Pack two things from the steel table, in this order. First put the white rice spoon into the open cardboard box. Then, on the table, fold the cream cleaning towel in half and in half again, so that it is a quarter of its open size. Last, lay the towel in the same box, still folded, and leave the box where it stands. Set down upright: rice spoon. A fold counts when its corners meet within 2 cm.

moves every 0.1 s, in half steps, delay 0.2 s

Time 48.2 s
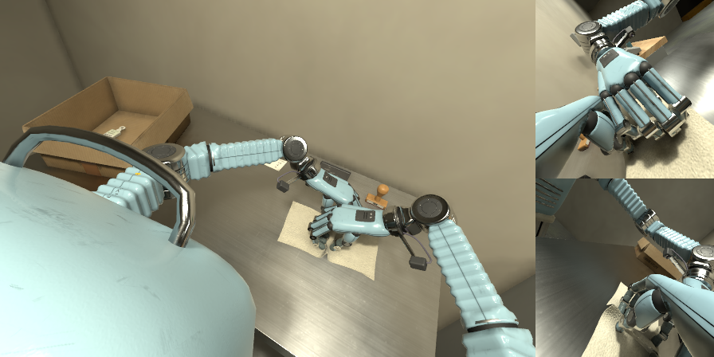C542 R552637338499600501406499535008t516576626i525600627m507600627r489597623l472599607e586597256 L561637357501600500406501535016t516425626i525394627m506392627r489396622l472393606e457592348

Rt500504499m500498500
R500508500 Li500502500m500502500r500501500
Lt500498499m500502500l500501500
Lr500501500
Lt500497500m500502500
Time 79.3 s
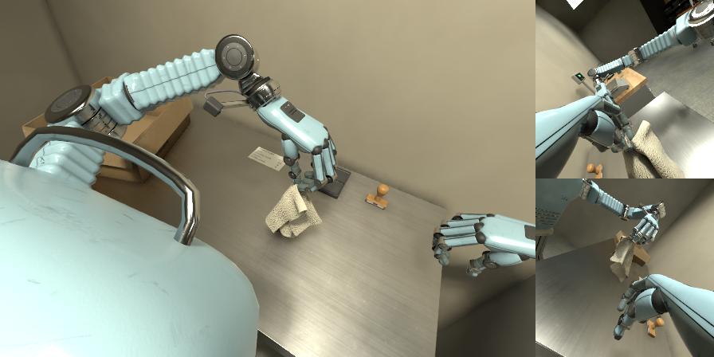C542 R605606311500600501419500558032t516565627i525613627m507613627r489614623l472617606e593579238 L527585340500600499413501549000t516421626i526408627m507406627r489410622l472407606e427566351

L513538564
L511538561
L510536559
L512534558
L511534556
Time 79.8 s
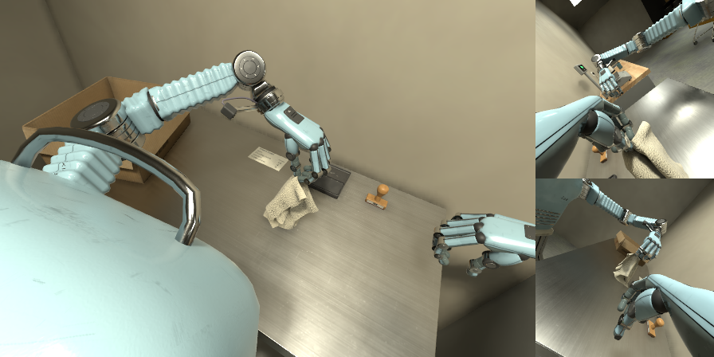C542 R605606311500600501419500558032t516565627i525613627m507613627r489614623l472617606e593579238 L530596358500600499413501549000t516421626i526408627m507406627r489410622l472407606e434572352

L511536556
L511534554
L511530550
L509524540
L503514523
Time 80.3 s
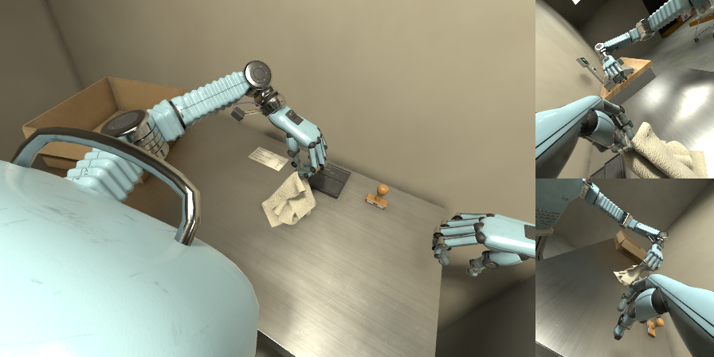C542 R605606311500600501419500558032t516565627i525613627m507613627r489614623l472617606e593579238 L533606373501600499413501549000t516421626i526408627m507406627r489410622l472407606e445576352

hold
hold
hold
hold
L500498500
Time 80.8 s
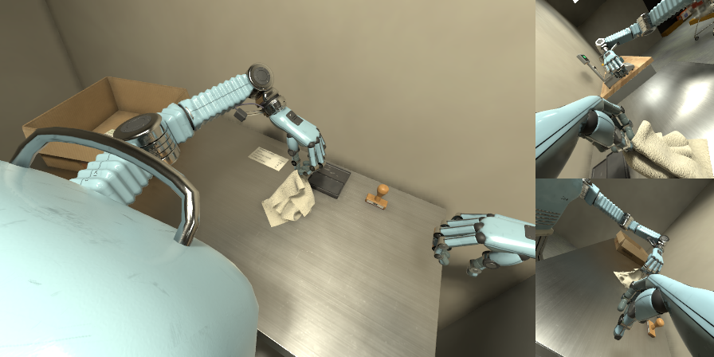C542 R605606311500600501419500558032t516565627i525613627m507613627r489614623l472617606e593579238 L534609378500600500413500549000t516421626i526408627m507406627r489410622l472407606e451577351

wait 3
R477504512500512500500t500497500i500503500m500503500r500503500l500503500 L500496500
R450510526500524500500 L501492502
R426512537500532500500 L500488500
R413514545500540500500m500501500 L500488500
R406516550501544502500e501494447 L499488503
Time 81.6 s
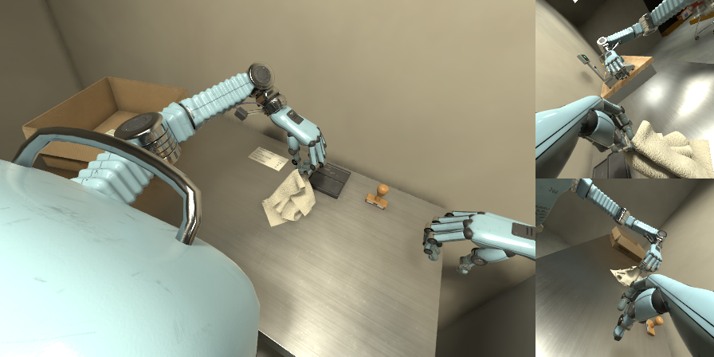C542 R600608314500600500424500565035t516564627i525615627m507615627r489616623l472619606e594581233 L535608378500600500413500549000t516421626i526408627m507406627r489410622l472407606e452576351

R404516551503544501500 L500488504
R403518549503542501500 L501488502
R402518550503542503500 L501488502
R402518550503542503500 L501488502
R402516550503542501500 L501488502
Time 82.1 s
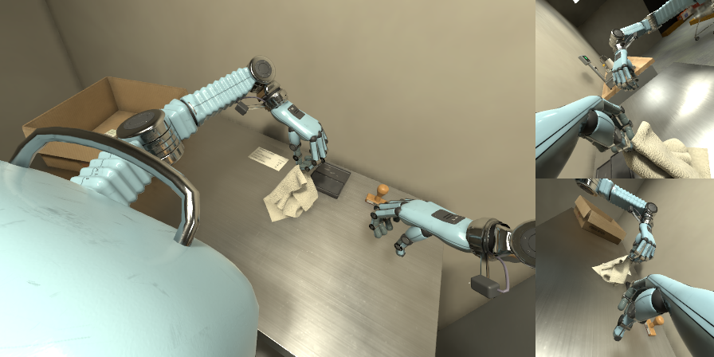C542 R576612327501600498455502589036t516563627i525616627m507616627r489617623l472619606e594579223 L535605379500600500413500549000t516421626i526408627m507406627r489410622l472407606e454574350

R402516550503540501500 L502488504
R402516550503538501500 L502488504
R403518547503538501500 L501490502
R403518547504538498500 L499490503
R403518547504536498500 L499488503
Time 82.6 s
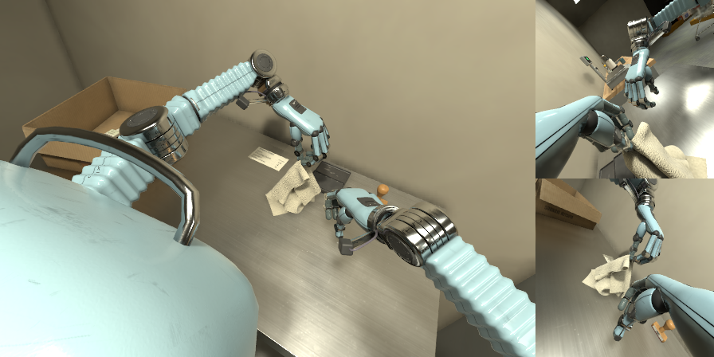C542 R547618342500600499496501600036t516563627i525616627m507616627r489617623l472619606e591582246 L535601379500600500413500549000t516421626i526408627m507406627r489410622l472407606e456572349

R403520547502534499500 L501488502
R411526546502532499500e420520620 L501488502
R424534540502528499500e421516598 L501490502
R454540529500516500500 L500492500501498502500
R486540517500506500500 L502492499
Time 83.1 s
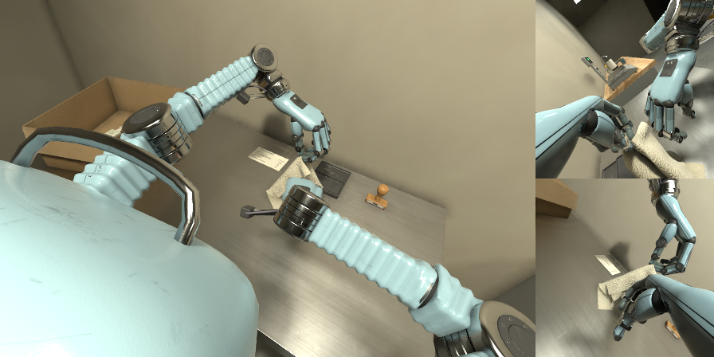C542 R525624353500600500526500597036t516563627i525616627m507616627r489617623l472619606e577588273 L535599380501600500413501549000t516421626i526408627m507406627r489410622l472407606e458570348

R501524506
R503508501
hold
hold
hold
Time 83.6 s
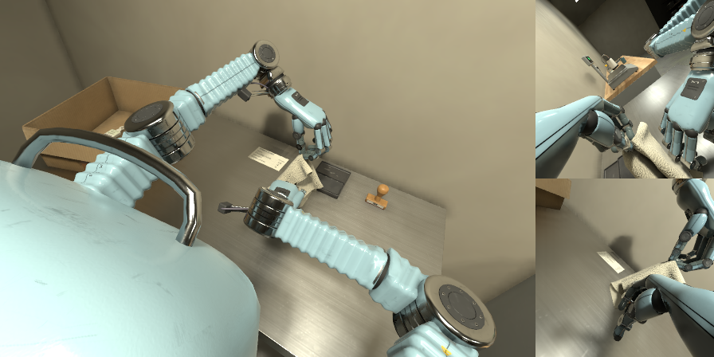C542 R519631358500600500533500594036t516563627i525616627m507616627r489617623l472619606e570592280 L536597380500600500413500548000t516421626i526408627m507406627r489410622l472407606e459569348

R499500498
hold
hold
hold
hold
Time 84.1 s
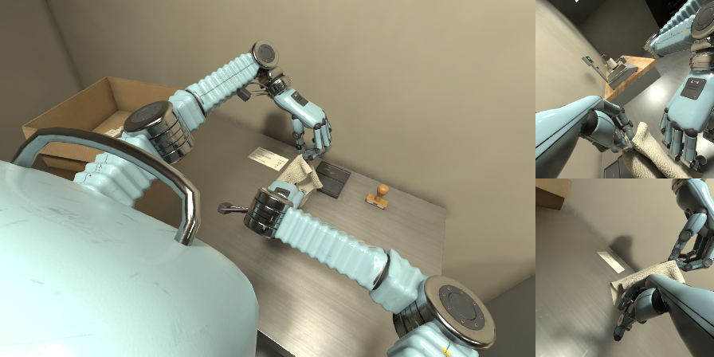C542 R519631358500600500533500594036t516563627i525616627m507616627r489617623l472619606e571593280 L535597381500600500412500548000t516421626i526408627m507406627r489410622l472407606e459569348

R499498498
hold
hold
hold
hold
